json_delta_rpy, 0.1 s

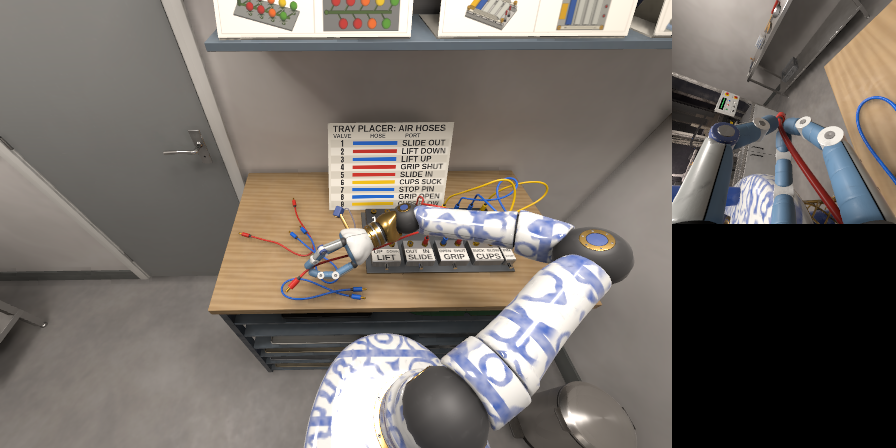R 346 205 185, -38 89 -26, 11 -24 -97, 6, tips 0 -16 147, 7 4 147, -7 4 147. Base. Head 0 50. Camera 17 151 736, 64 0 -77, 0 -100 0

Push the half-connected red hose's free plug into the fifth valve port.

{"arm": {"position": {"x": -1.2, "y": 2.1, "z": -0.2}}}
